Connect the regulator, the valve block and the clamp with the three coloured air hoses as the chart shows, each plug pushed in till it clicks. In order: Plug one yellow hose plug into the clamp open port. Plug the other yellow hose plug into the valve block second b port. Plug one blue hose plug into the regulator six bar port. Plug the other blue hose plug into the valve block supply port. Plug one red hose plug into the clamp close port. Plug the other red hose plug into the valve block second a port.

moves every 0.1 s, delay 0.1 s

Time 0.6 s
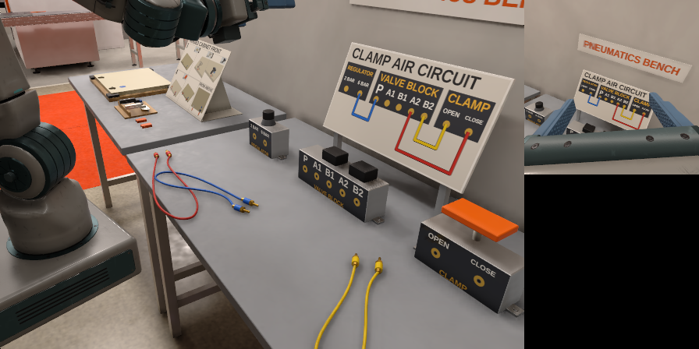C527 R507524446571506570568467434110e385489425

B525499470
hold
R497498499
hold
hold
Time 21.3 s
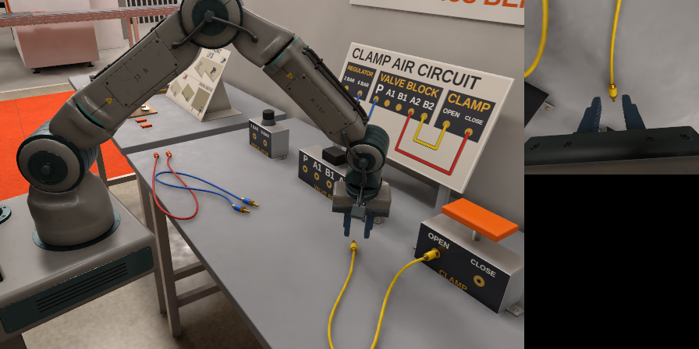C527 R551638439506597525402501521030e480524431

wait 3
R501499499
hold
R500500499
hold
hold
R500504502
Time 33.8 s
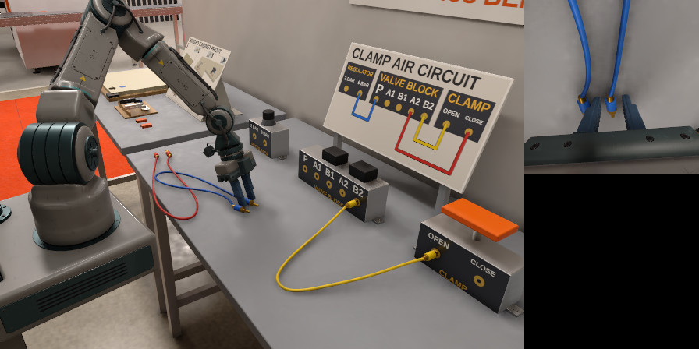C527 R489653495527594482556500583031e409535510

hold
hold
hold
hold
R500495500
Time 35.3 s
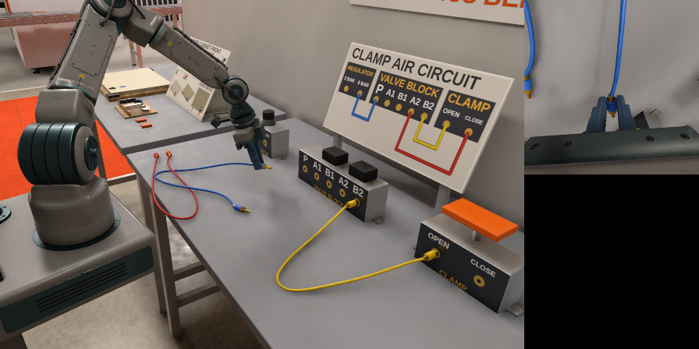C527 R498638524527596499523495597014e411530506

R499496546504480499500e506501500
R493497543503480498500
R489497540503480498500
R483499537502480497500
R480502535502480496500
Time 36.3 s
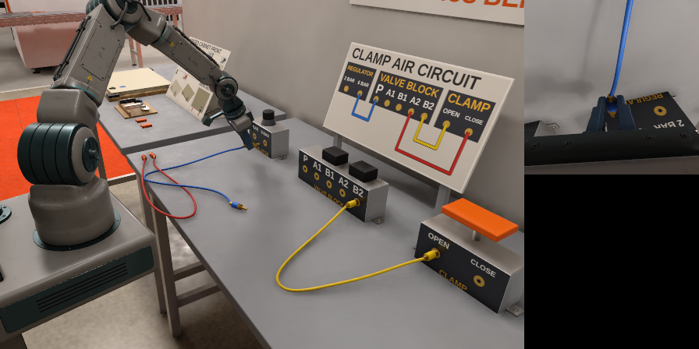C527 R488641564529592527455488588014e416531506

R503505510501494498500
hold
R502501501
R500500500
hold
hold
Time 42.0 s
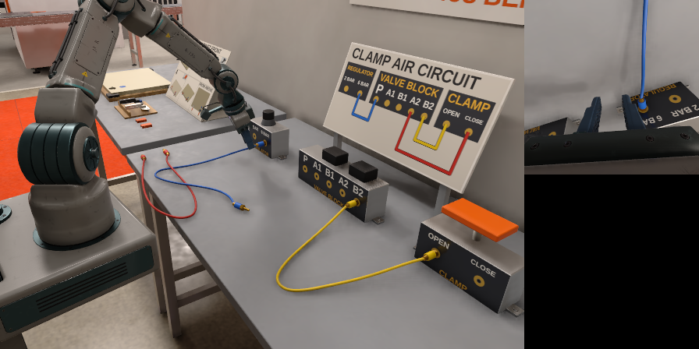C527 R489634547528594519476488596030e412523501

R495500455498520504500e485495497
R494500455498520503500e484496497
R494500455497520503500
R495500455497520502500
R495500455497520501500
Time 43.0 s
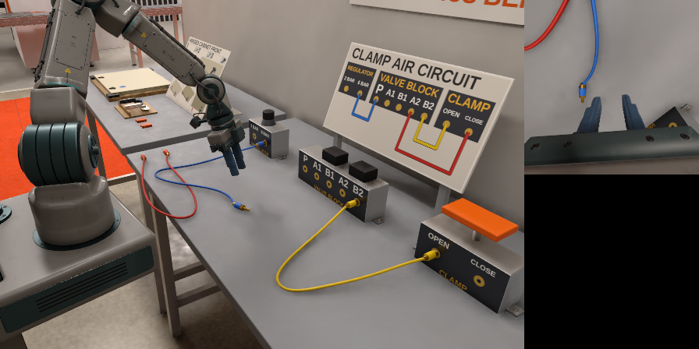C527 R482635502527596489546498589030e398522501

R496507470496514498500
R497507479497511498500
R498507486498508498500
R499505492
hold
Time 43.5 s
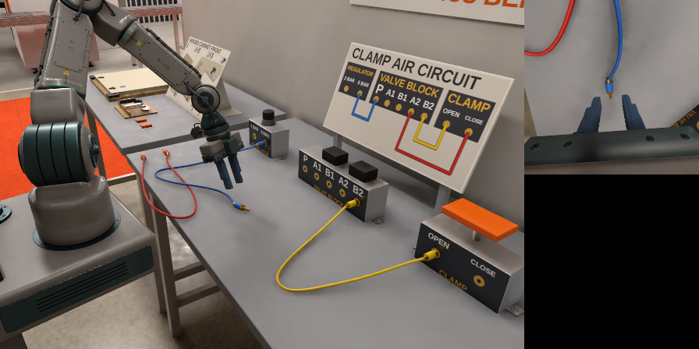C527 R481638492527594479561500579030e395527504

hold
hold
hold
R500501500
R500505500
R500511499e504507506
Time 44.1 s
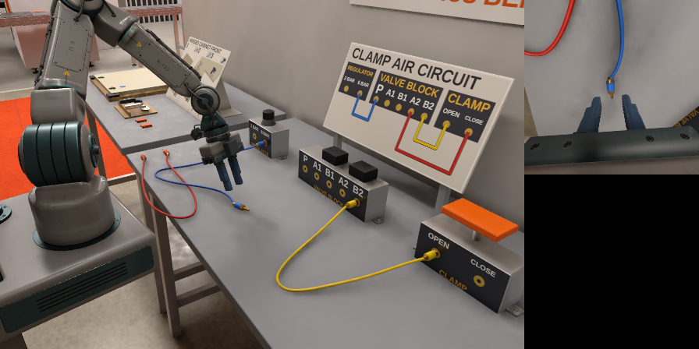C527 R481638492527594480561500580030e396527504

R502519498
R504524497
R505525496
R505522496
R504515497
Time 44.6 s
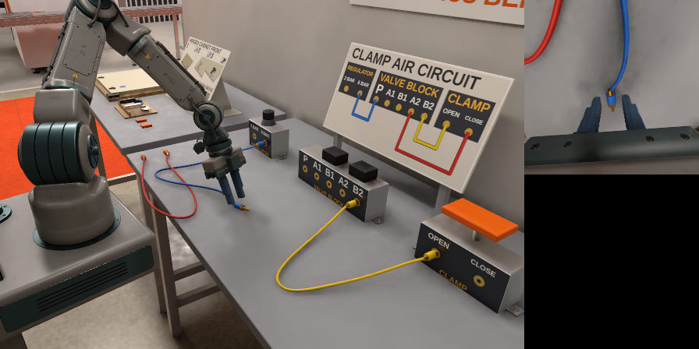C527 R482649490527594479561500579030e401531508

R503508498
R501503499
hold
hold
R500500500500500501469
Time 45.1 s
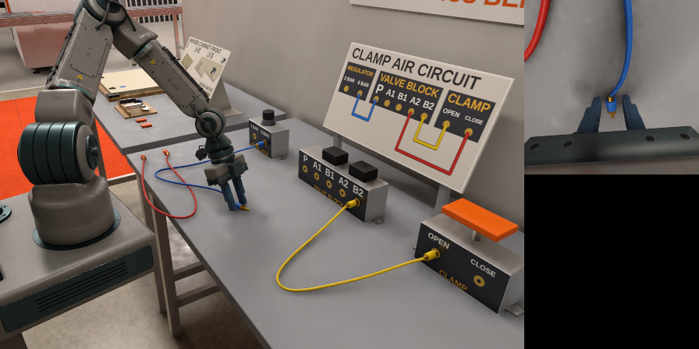C527 R483652489527594480561500579030e406533509

hold
hold
hold
hold
hold
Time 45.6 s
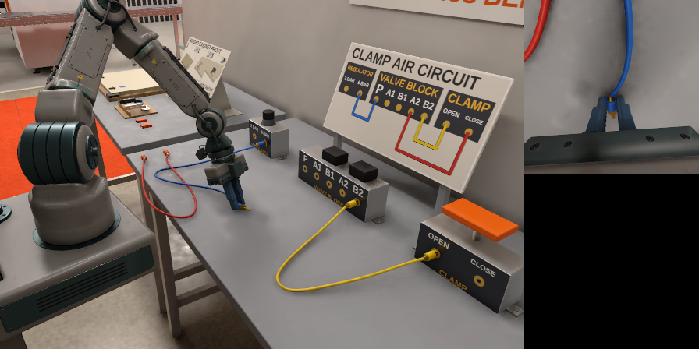C527 R483652489526594480561500579014e406533509

hold
hold
hold
hold
hold
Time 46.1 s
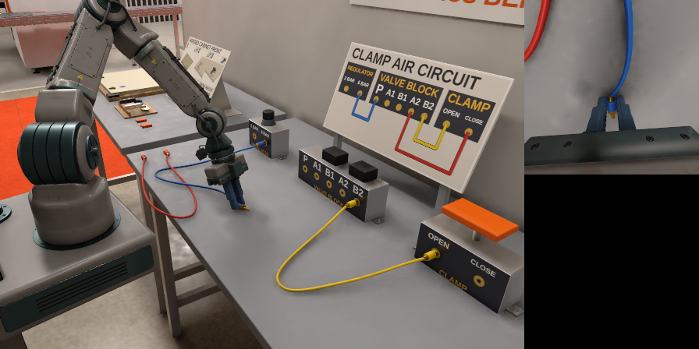C527 R483652489526594480561500579014e406533509

hold
R500499500
R500495500
R501490500
R503484502500497500500
R506479505500494501500
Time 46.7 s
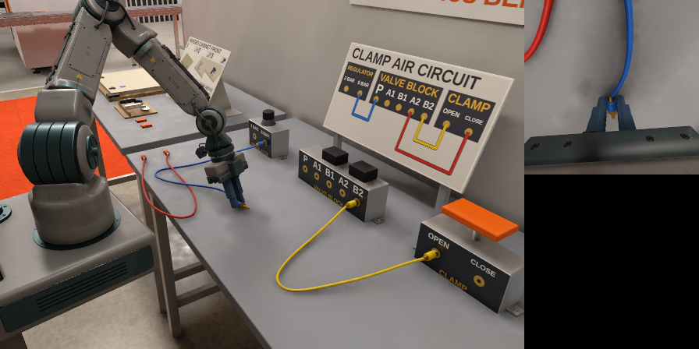C527 R483650490526594480560500580014e405531507

R510478509501490502500
R514480512501486502500
R518485514501482502500
R520490516501480502500e520487488
R520494517501480502500
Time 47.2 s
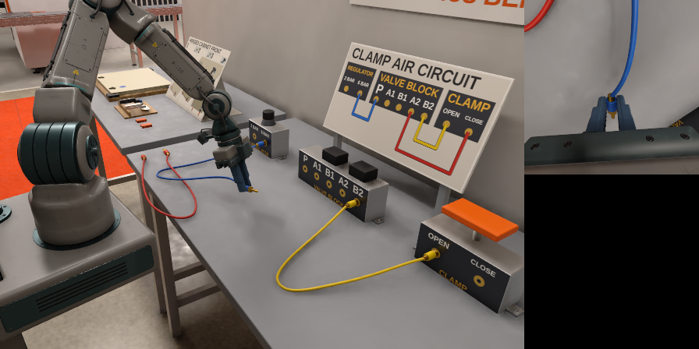C527 R490640495527595487540501592014e410523501

R520495517502480502500
R519496517502480501500
R520497517502480500500
R519498517501479500500
R520498517501479500500
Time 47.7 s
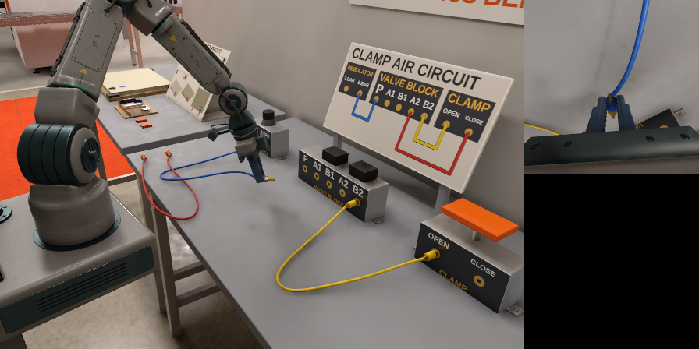C527 R500638504528596500505498600014e423518494

R520501517501480499500
R520505517502480498500
R519508517502480498500
R519509515501480498500e531503490
R517509514501481498500e527505491
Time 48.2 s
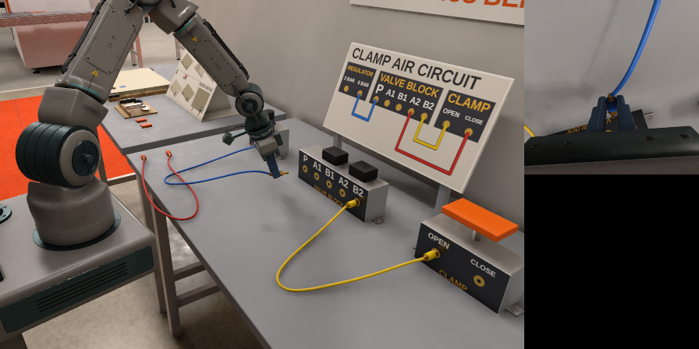C527 R510640513528595512469497595014e438518489

R514508512501484497500e525504490
R511505508501489498500
R507503505501493499500
R503501503501496499500
R501500501
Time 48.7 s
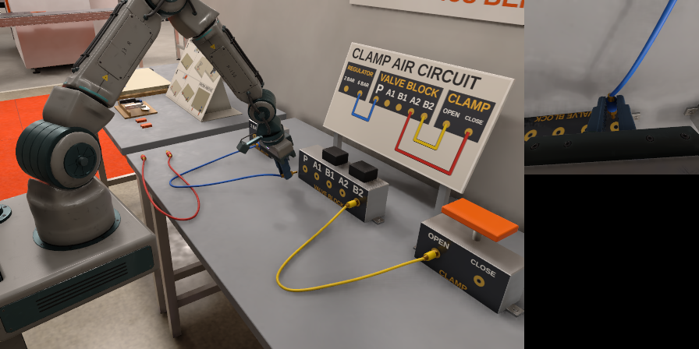C527 R516643517528594520450497586014e447519485

hold
hold
hold
hold
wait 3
R502500501499500501500
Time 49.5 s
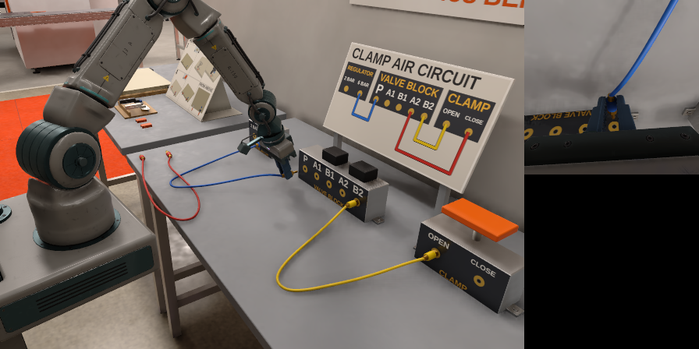C527 R517643517529594520449497586014e447519485

R505500503
R508499505
R511498506500499500500
R512499506
R511500507
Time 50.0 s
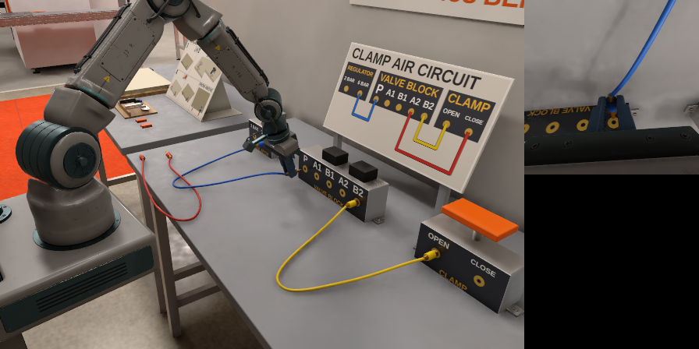C527 R521643520527594520448497586014e448522487

R510500506
R509499505
R509499505
R510499506
R512499506
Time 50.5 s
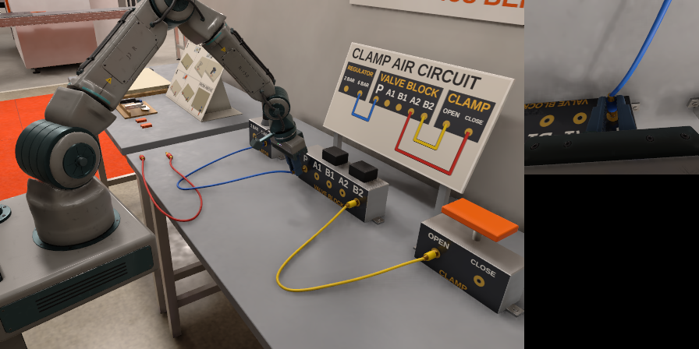C527 R524643522527594520448497586014e449525489

R511499506
R513499507
R515499508
R513499507
R514499508
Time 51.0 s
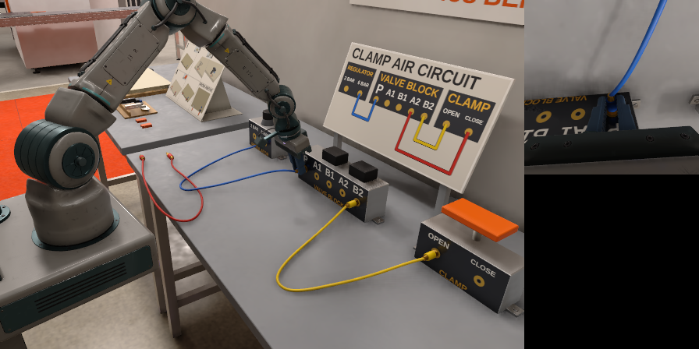C527 R526643523525595519448497585014e450528491

R515499508
R513499507
R507500504
R501500501
R498500499
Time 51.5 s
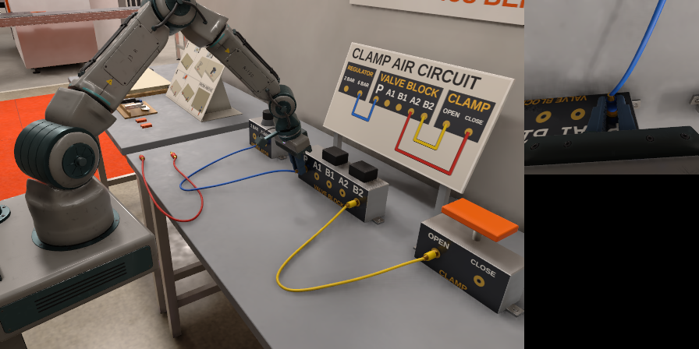C527 R526643523525595519448497586014e450528491

R497500498
hold
hold
R497499498
hold
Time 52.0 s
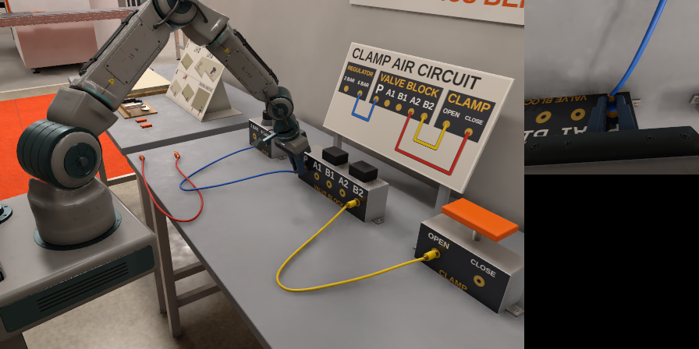C527 R526643523527594520448497586014e450526489

hold
hold
hold
R497499497
hold
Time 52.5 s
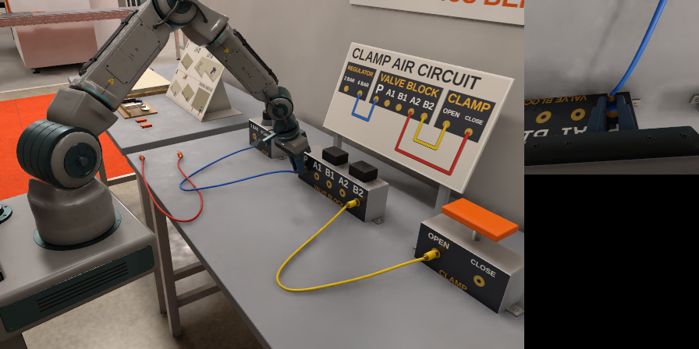C527 R526643523528594520448497586014e450526489

hold
hold
hold
hold
hold
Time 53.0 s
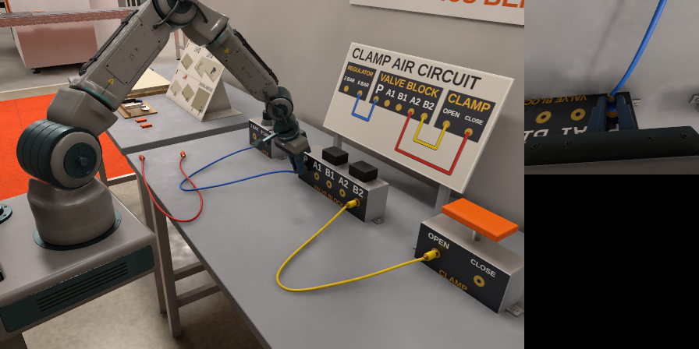C527 R526643523528594520448497586014e450526489

hold
hold
hold
hold
hold
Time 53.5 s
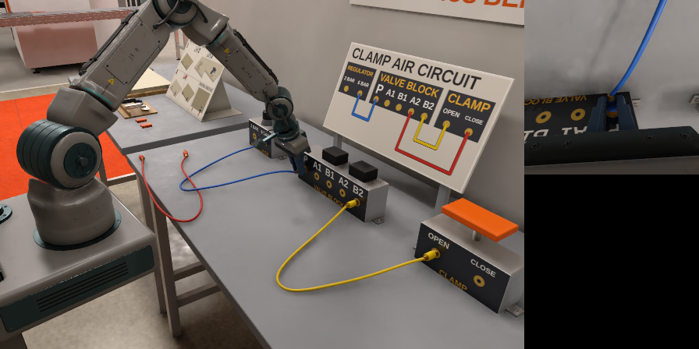C527 R526643523528594520448497586014e450526489

hold
hold
hold
hold
hold
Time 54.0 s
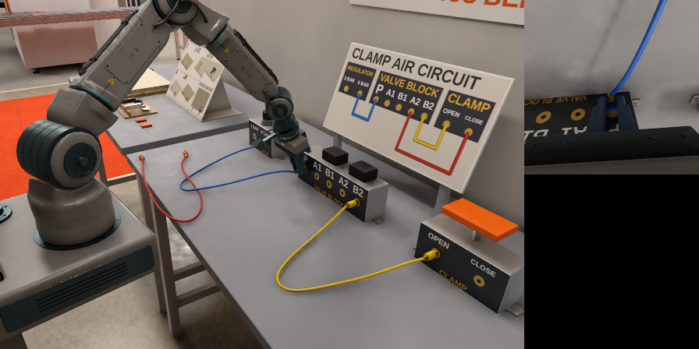C527 R526643523528594520448497586014e450526489

hold
hold
hold
hold
hold
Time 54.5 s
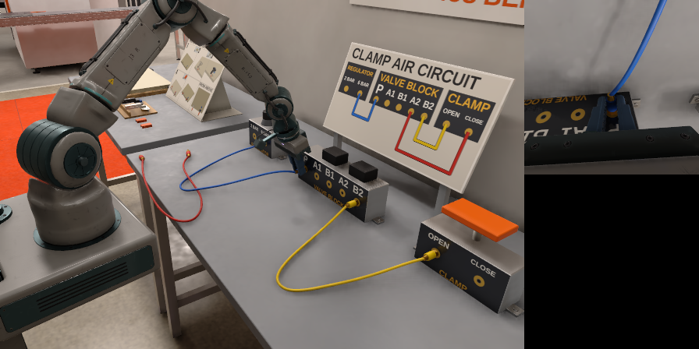C527 R526643523528594520448497586014e450526489

hold
hold
hold
hold
hold
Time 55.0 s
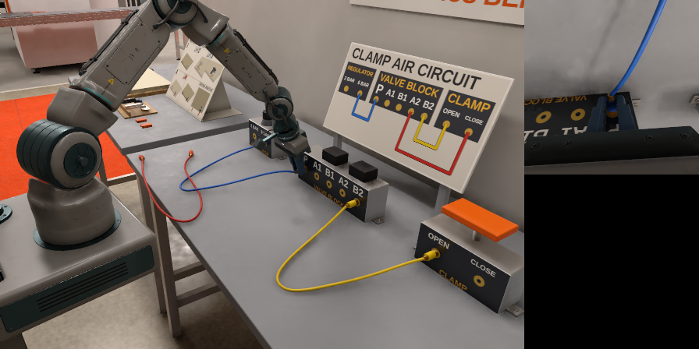C527 R526643523528594520448497586014e450526489

hold
hold
hold
hold
hold
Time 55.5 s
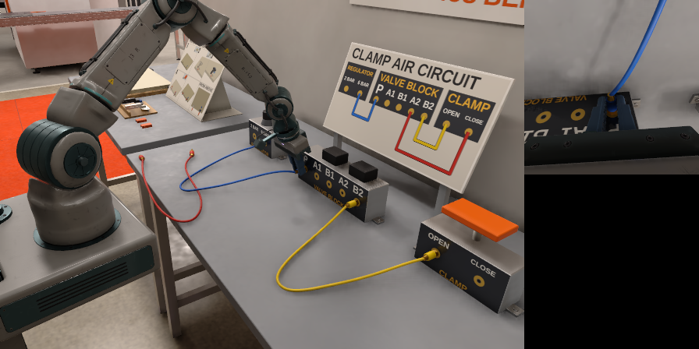C527 R526643523528594520448497586014e450526489

hold
hold
hold
hold
hold
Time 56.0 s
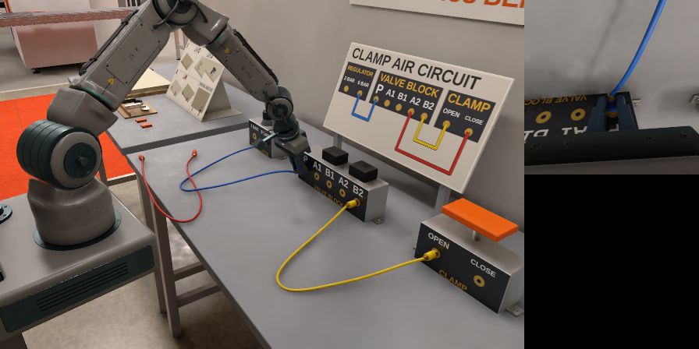C527 R526643523528594520448497586014e450526489

hold
hold
hold
hold
hold
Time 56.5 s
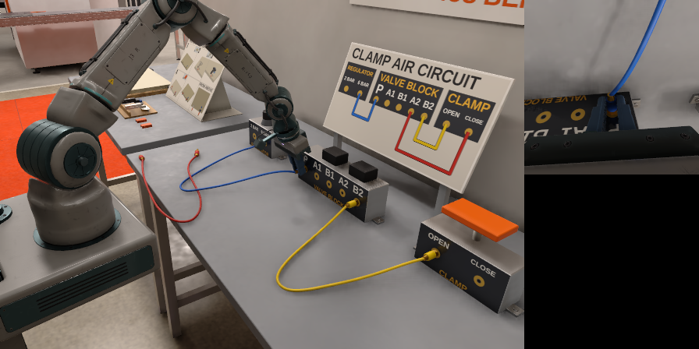C527 R526643523528594520448497586014e450526489

hold
hold
hold
hold
hold
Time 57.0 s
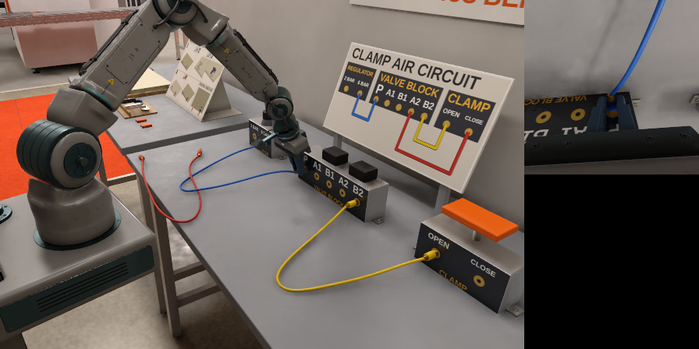C527 R526643523528594520448497586014e450526489

hold
hold
hold
hold
hold
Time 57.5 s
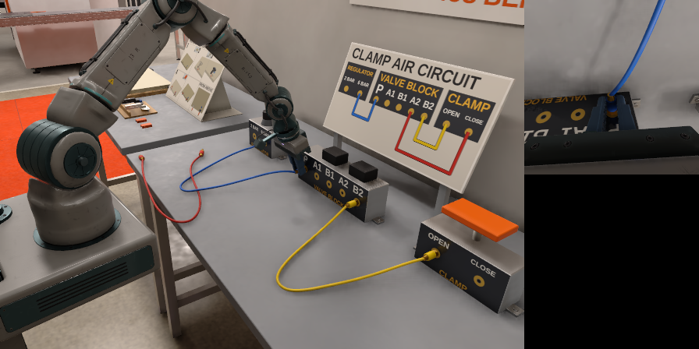C527 R526643523528594520448497586014e450526489

hold
hold
R499499499500500500500
hold
hold
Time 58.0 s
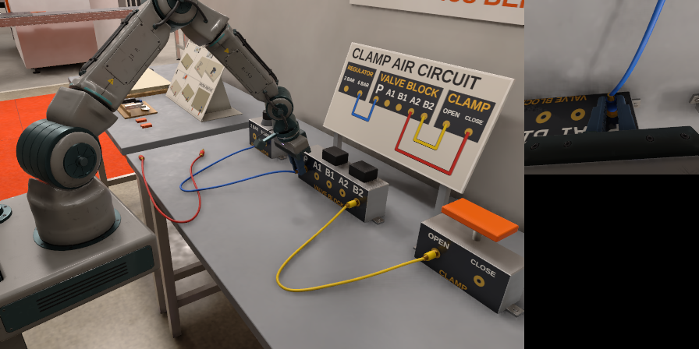C527 R526643523528594520448497586014e450526489

hold
R500500500
hold
hold
hold
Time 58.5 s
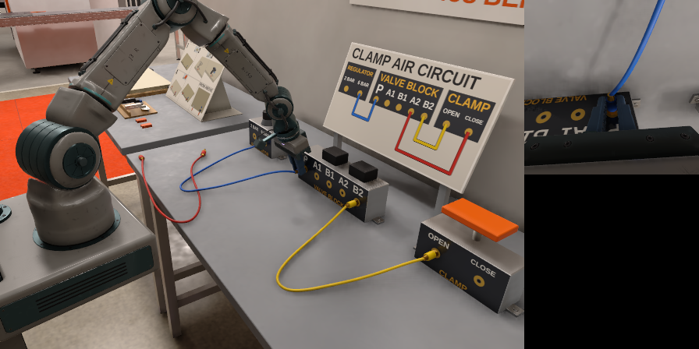C527 R526643523528594520448497586014e450526489

R500500500500500500517
hold
hold
hold
R499499499
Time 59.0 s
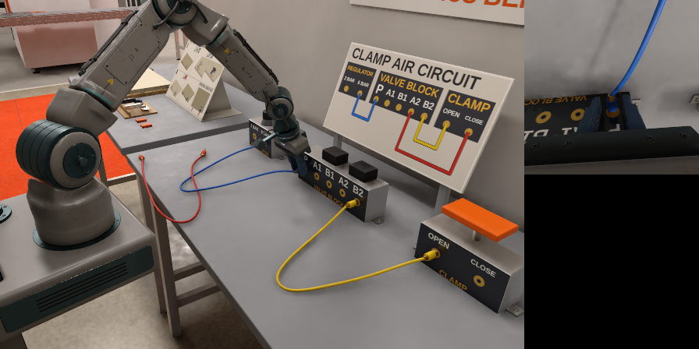C527 R526643523528594520448497586031e450526489

R497496498
R493492496
R488488495499499501500
R484484495499497501500
R475483499499494501500
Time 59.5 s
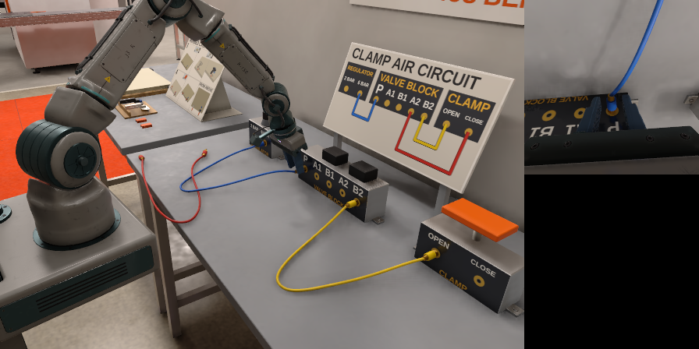C527 R522638521527594520447497585031e446521487

R466485503498491501500
R456490508498487501500
R450495513497484501500
R446498516497481501500
R444500519497480501500
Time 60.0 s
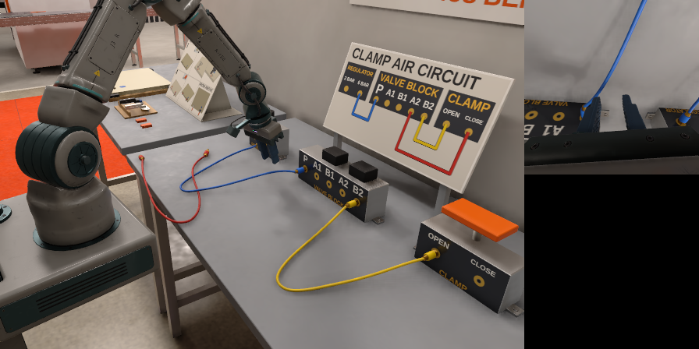C527 R500633527521595522428500569031e435512484

R444500519497480501500
R444500519498480500500
R444501518498480500500e478493499
R444501519499480500500e479494500
R444501519499480501500e480495500
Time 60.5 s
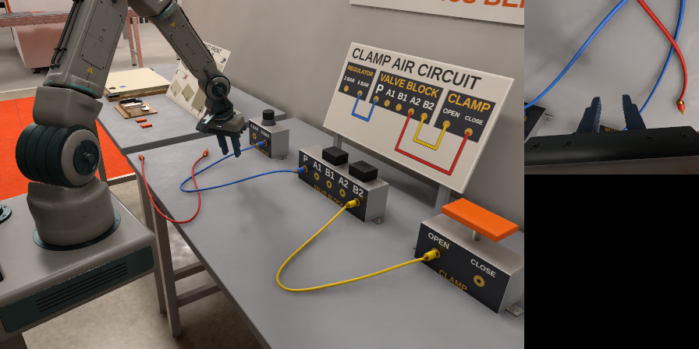C527 R474634536513596524410502543031e427509483

R444500519499480501500
R444500518500480500500
R443500519500479500500
R444500518500479501500
R444500519500480502500
